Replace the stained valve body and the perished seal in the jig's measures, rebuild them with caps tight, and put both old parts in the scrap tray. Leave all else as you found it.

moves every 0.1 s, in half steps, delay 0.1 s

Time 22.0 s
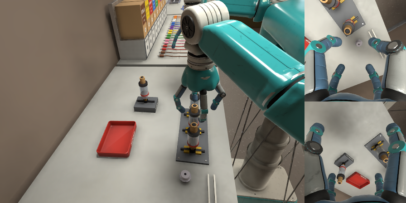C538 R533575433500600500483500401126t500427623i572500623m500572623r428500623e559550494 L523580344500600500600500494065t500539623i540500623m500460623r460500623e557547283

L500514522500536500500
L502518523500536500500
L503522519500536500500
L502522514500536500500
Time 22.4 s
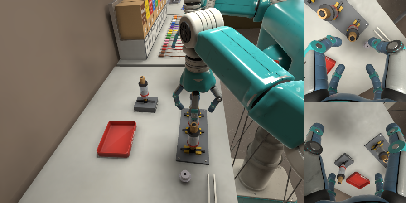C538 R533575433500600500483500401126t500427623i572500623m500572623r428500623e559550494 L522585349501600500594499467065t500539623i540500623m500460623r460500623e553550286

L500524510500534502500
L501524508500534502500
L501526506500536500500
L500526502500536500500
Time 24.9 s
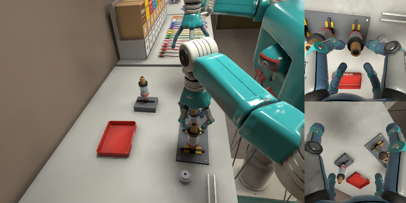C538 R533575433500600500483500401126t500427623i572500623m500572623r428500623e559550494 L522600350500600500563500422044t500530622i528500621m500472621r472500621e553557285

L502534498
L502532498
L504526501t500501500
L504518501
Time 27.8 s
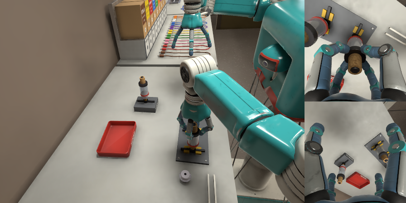C538 R533575433500600500483500401126t500427623i572500623m500572623r428500623e559550494 L523610350500600500593500463031t500521622i522500621m500477622r477500622e553562284

L502498500500428500500
L502496500500428500500t500473483i464500474m500538472r537500473
L502496500500428500500t500478488i471500482m500532480r531500481
L502496500500428500500
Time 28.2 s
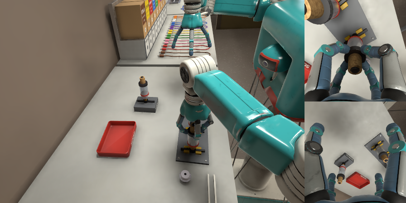C538 R533575433500600500483500401126t500427623i572500623m500572623r428500623e559550494 L523610350500600500599500515032t500521622i522500622m500477622r477500622e553562284

L504496501500432500500
L504496501500440500500
L502496500500452500500
L502496498500464500500
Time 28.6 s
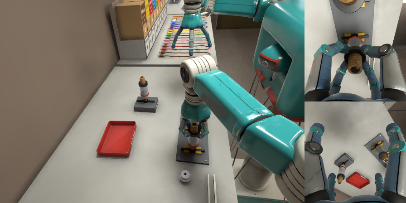C538 R533575433500600500483500401126t500427623i572500623m500572623r428500623e559550494 L523610350500600500583500556032t500522622i522500622m500477622r477500622e553562284

L502496498500476500500
hold
hold
L502494500500492500500
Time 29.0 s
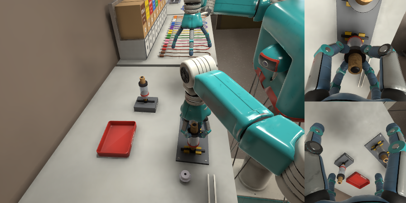C538 R533575433500600500483500401126t500427623i572500623m500572623r428500623e559550494 L523610350500600500576500565032t500522622i522500622m500477622r477500622e553562284

L502494498500482500500
Re500500500 L502496498500472502500e500490498
L502496498500464502500
L502496498500456500500
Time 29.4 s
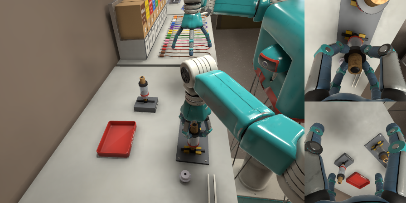C538 R533575433500600500483500401126t500427623i572500623m500572623r428500623e559550494 L523610350499600500562500578032t500522622i522500622m500477622r477500622e554561284

L500496498500446500500
L500496498500436500500
L502496498500428500500
L502496500500424500500
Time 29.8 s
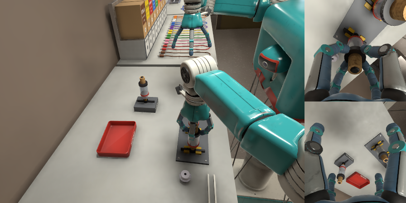C538 R533575433500600500483500401126t500427623i572500623m500572623r428500623e559550494 L523610350500600500521500598032t500522622i522500622m500477622r477500622e554561284

L502496500498422500500
L500496498498422500500
L500498498500424500500
L502498498500424500500
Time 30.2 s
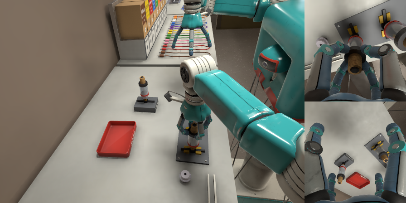C538 R533575433500600500483500401126t500427623i572500623m500572623r428500623e559550494 L522610350500600500465500594032t500522622i522500622m500477622r477500622e554561284

L502496500500424500500
L504496501500430500500
L504496501500440500500
L502496500500450500500
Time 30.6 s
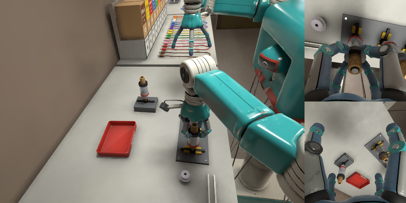C538 R533575433500600500483500401126t500427623i572500623m500572623r428500623e559550494 L523610350500600500423500564032t500522622i522500622m500477622r477500622e554561284

L502496500500458500500
L502496500500468500500
L502496500500478500500
hold
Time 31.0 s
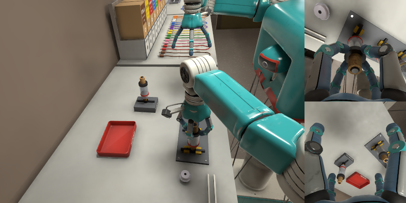C538 R533575433500600500483500401126t500427623i572500623m500572623r428500623e559550494 L522610350500600500410500544032t500522622i522500622m500477622r477500622e553561284

hold
hold
L502496500500492500500
L502496500500482500500
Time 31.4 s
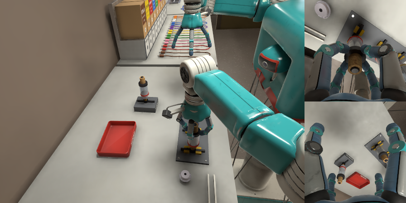C538 R533575433500600500483500401126t500427623i572500623m500572623r428500623e559550494 L522610350500600500409500541032t500522622i522500622m500477622r477500622e553561284

L502496500500472500500e500492500
L502496500500464500500
L502496500500452500500
L504496501500444500500
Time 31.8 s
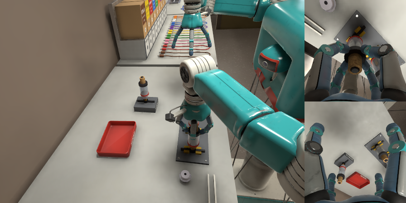C538 R533575433500600500483500401126t500427623i572500623m500572623r428500623e559550494 L522610350500600500401500515032t500522622i522500622m500477622r477500622e553560284

L502496500500434500500
L502496498500426500500
L502496498500422500500
L502496498500420500500
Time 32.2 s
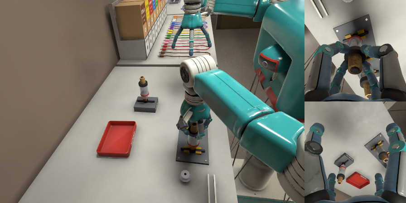C538 R533575433500600500483500401126t500427623i572500623m500572623r428500623e559550494 L523610350500600500407500463032t500522622i522500622m500477622r477500622e553560284

L502496500500420500500
L502496500500422500500
L502496500500422500500
L502496498500422500500
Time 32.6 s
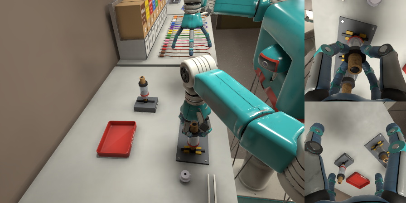C538 R533575433500600500483500401126t500427623i572500623m500572623r428500623e559550494 L523610350500600500443500418032t500522622i522500622m500477622r477500622e553560284

L502496498500430500500
L502496500500438500500e500492498
L500496500500448500500i471501483m499532479
L500496500500458500500
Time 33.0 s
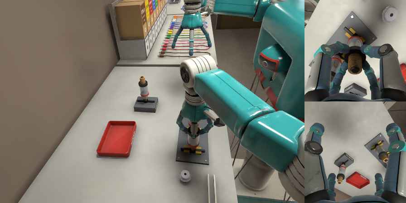C538 R533575433500600500483500401126t500427623i572500623m500572623r428500623e559550494 L523610350500600500486500401032t500522622i522500622m500477622r477500622e554559284

L502496500500468500500
L502498500500478500500
L502498500500488500500
hold
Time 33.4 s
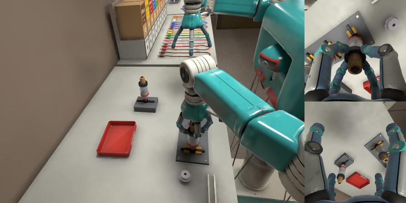C538 R533575433500600500483500401126t500427623i572500623m500572623r428500623e559550494 L523610350500600500504500400032t500522622i522500622m500477622r477500622e553559284

Li471501483m499532479r531501480
Li471501483m499532479r531501480
Li471501483m499532479r531501481
L502494498i471501483m499532479r531501481
hold
L500490500i471501483m499532479r531501480
L500488500
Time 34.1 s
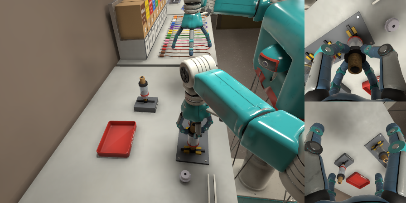C538 R533575433500600500483500401126t500427623i572500623m500572623r428500623e559550494 L523610350500600500504500400032t500522622i522500622m500477622r477500622e554559284

hold
hold
hold
L504498501
L504500499
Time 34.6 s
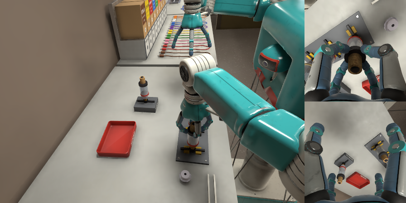C538 R533575433500600500483500401126t500427623i572500623m500572623r428500623e559550494 L522609350500600500504500400032t500522622i522500622m500477622r477500622e554558284

L504502499
L504502501
L502500500i471501483m499532479r531501481
Li471501483m499532479r531501481
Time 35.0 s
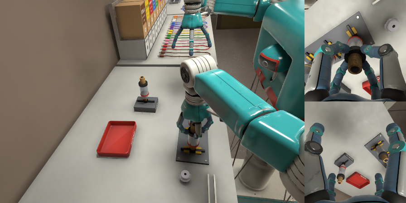C538 R533575433500600500483500401126t500427623i572500623m500572623r428500623e559550494 L523610350500600500504500400032t500522622i522500622m500477622r477500622e554559284

Li471501483m499532479r531501480
Li471501483m499532479r531501480
Lt500483491i477501488m499526485r525501486
Lt500494498i492500497m500510497r509500497
Lt500501500i501500500m500499500r499500500
Lt500502500i502500500m500498500r498500500
Lt500503500i503500500m500497500r498500500
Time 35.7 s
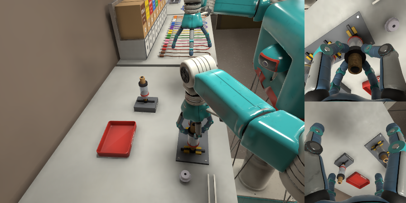C538 R533575433500600500483500401126t500427623i572500623m500572623r428500623e559550494 L523610350500600500504500400036t500524622i524500622m500474622r475500622e554559284

Lt500504500i503500500m500497500r497500500
Lt500509500i509500500m500492500r491500500
Li508500501r492500501
Lt500506501m500495501
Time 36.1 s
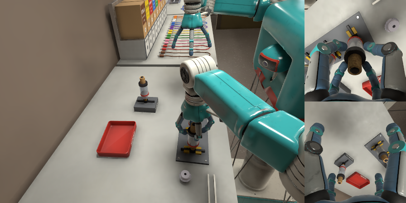C538 R533575433500600500483500401126t500427623i572500623m500572623r428500623e559550494 L523610350500600500504500400051t500532622i531500622m500468622r468500623e554559284

Li503500501
hold
Li501500500
L502496500500502500500
L502496500500510500500
L502496500500522500500
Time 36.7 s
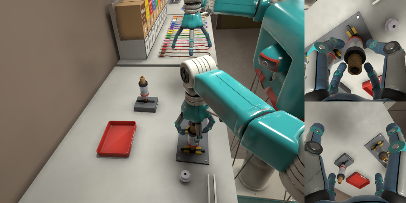C538 R533575433500600500483500401126t500427623i572500623m500572623r428500623e559550494 L523610350500600500503500400056t500535623i534500623m500466623r466500623e554559284

L502496498500534500500
L502496498500546500500
L502496500500560500500
L502496500500572500500
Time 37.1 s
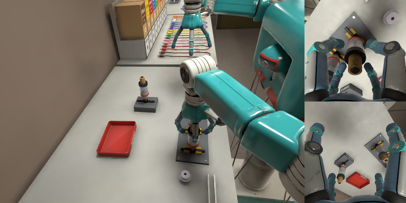C538 R533575433500600500483500401126t500427623i572500623m500572623r428500623e559550494 L523610349501600500474500403056t500535623i534500623m500466623r466500623e554559284

L500496500500586500500
L502496500500596500500
L502496500500600500500
L502496500502600500500
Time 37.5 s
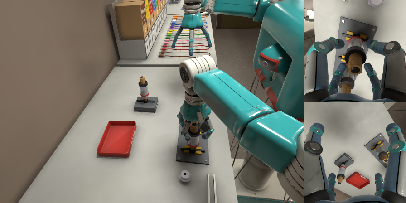C538 R533575433500600500483500401126t500427623i572500623m500572623r428500623e559550494 L523610350501600499421500439056t500535623i534500623m500466623r466500623e553560284

L502498500502602500500
L504498499500602502500
L504496501500602502500e500496500
L502496500500600500500
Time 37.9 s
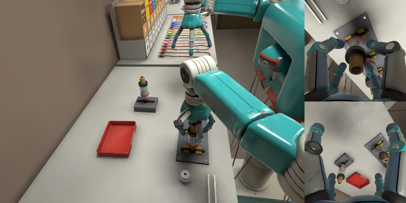C538 R533575433500600500483500401126t500427623i572500623m500572623r428500623e559550494 L523610350500600500401500510056t500535623i534500623m500466623r466500623e554560284

L500496500500600500500
L500498500500602500500
L502496500500602500500
L502494500500602500500
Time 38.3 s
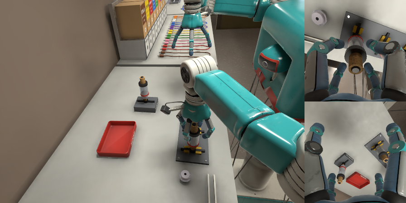C538 R533575433500600500483500401126t500427623i572500623m500572623r428500623e559550494 L523610350500600500434500575056t500535623i534500623m500466623r466500623e553561284

L502496500500602500500
L502498500500600500500
L502498498500600500500
L502496498500602500500
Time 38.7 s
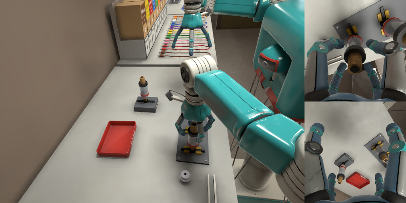C538 R533575433500600500483500401126t500427623i572500623m500572623r428500623e559550494 L523610350500600500503500600056t500535623i534500623m500466623r466500623e553562284

L502496498500602500500e503494496
L502496500500602500500
L502496500500602500500
L500496500500600500500
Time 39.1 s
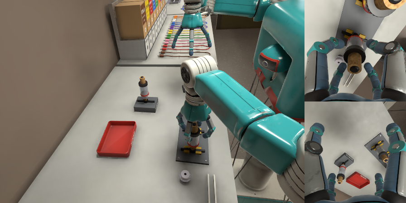C538 R533575433500600500483500401126t500427623i572500623m500572623r428500623e559550494 L523610350500600500571500570056t500535623i534500623m500466623r466500623e554561284

L500496498500600500500
L502496498500602500500
L502496500500602500500
L502496502500600500500
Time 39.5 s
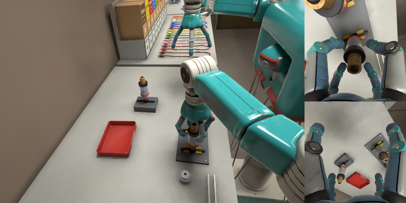C538 R533575433500600500483500401126t500427623i572500623m500572623r428500623e559550494 L523610350500600500600500503056t500535623i534500623m500466623r466500623e554562284

L502496500500590500500
L502496500500580500500
L502496500500566500500
L502496500500554500500
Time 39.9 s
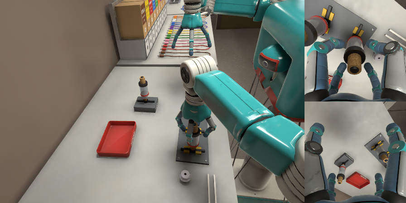C538 R533575433500600500483500401126t500427623i572500623m500572623r428500623e559550494 L523610350500600500582500442056t500535623i534500623m500466623r466500623e553562284

L502496500500542500500
L502496500500530500500
hold
L500496498500504500500
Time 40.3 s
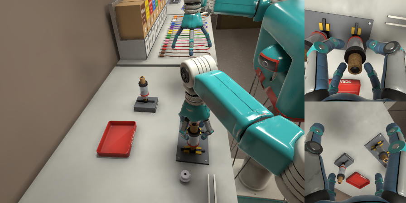C538 R533575433500600500483500401126t500427623i572500623m500572623r428500623e559550494 L523610350500600500563500422056t500535623i534500623m500466623r466500623e553562284

hold
hold
Lt500495500i496500500m500505500r504500500
Lt500487500i488500500m500513500r512500500
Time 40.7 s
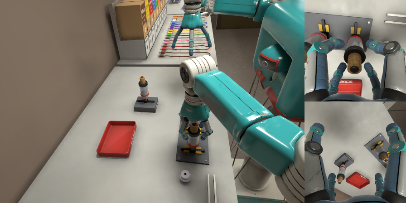C538 R533575433500600500483500401126t500427623i572500623m500572623r428500623e559550494 L523610350500600500562500422053t500534623i534500623m500467623r466500623e553562284

Lt500487500i488500500m500513500r512500500
Lt500494500m500506500
Lt500490495i486500494m500515493r514500494
Lt500477487i469500481m500533479r531500481
Lt500468477i458500465m500544463r542500465
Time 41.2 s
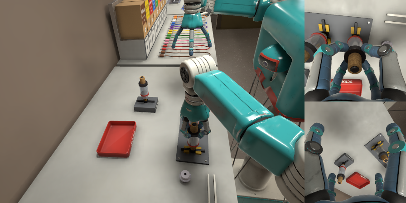C538 R533575433500600500483500401126t500427623i572500623m500572623r428500623e559550494 L523610350500600500562500422034t500523623i524500623m500476623r477500623e553562284

Lm500544463
hold
Li458500466r539500469
L502496500t500471480m500544464
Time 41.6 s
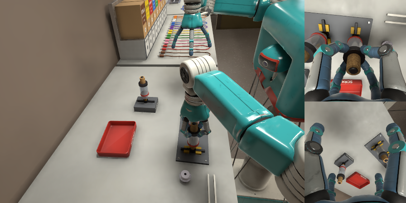C538 R533575433500600500483500401126t500427623i572500623m500572623r428500623e559550494 L523610350500600500562500422031t500521621i523500622m500476623r479500621e553562284

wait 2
L502492500
L504490501500498500500
L504492501500488500500
L502494498500476500500
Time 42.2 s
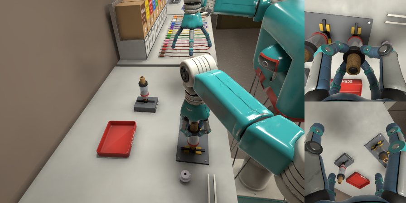C538 R533575433500600500483500401126t500427623i572500623m500572623r428500623e559550494 L523609350500600500565500424031t500521621i523500622m500476623r479500621e553562284

L502494500500460500500
L502496500500448500500
L502496500500434500500
L502496500500422500500e500492500
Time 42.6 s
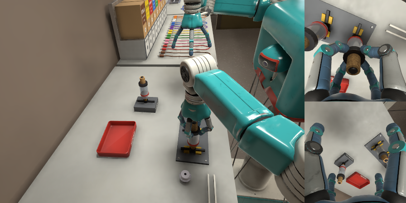C538 R533575433500600500483500401126t500427623i572500623m500572623r428500623e559550494 L523609350500600501589500453031t500521621i523500622m500476623r479500621e553562284

L502496498500416500500
L502496498500414500500i458499465m501544463r539499469
L502496498500414500500i458499465m501544463r539499469
L502496500500414500500i458499465m501544463r539499469
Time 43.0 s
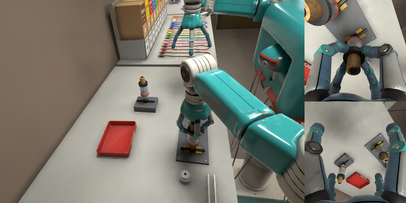C538 R533575433500600500483500401126t500427623i572500623m500572623r428500623e559550494 L523609350500600500599500515031t500521621i523500622m500476623r479500621e554561284

L502498500500414500500i458499465m501544463r539499469
L502498498500416500500i458499465m501544463r539498469
L502498498500428500500i458498465m501544463r539498469
L502496498500440500500i458498465m501544463r539498470
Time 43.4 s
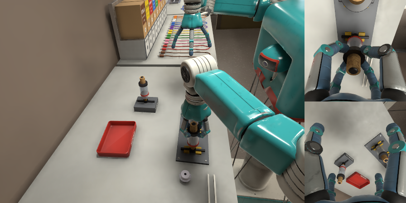C538 R533575433500600500483500401126t500427623i572500623m500572623r428500623e559550494 L523610350499600500574500568031t500521621i523500622m500476623r479500621e554561284

L502496498500454500500i458498465m501544463r539498470
L502496498500466500500i458498465m501544463r539498470
L502494500500482500500i458498465m501544463r539498470
Li458498465m501544463r539498470
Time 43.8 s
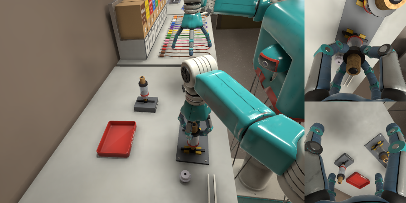C538 R533575433500600500483500401126t500427623i572500623m500572623r428500623e559550494 L523610350499600500554500584031t500521621i523500622m500476623r479500621e554561284

Li458498465m501544463r539498470
L502496498t500471481i458498465m501544463r539498470
L502496498500498500500i458498465m502544463r539498470
L502496500500488500500i458498465m502544463r539498470
L502496500500476500500t500472481i458498465m502544462r539498470
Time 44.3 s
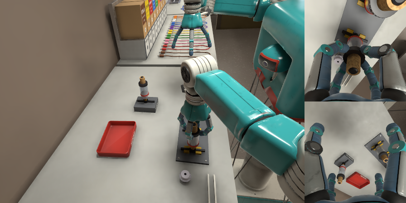C538 R533575433500600500483500401126t500427623i572500623m500572623r428500623e559550494 L523610350499600500551500586031t500521621i523500622m500476623r479500621e554561284

L500496500500462500500i458498465m502544463r539498471
L500496500500448500500i458498464m502544462r538498470e497492504
L502496500500432498500i458498464m502544462r538497470
L504496501500420500500i458498464m502544462r538497470
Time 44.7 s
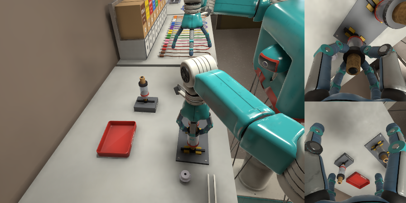C538 R533575433500600500483500401126t500427623i572500623m500572623r428500623e559550494 L523610350500600500515500599031t500521621i523500622m500476623r479500621e554560284

L502496500500416500500i458498464m502544462r538497471
L502496500500416500500i458498464m502544462r538497471
L502496500500414500500i458498464m502544462r538497471
L502496500500414500500i458498464m502544462r538497471
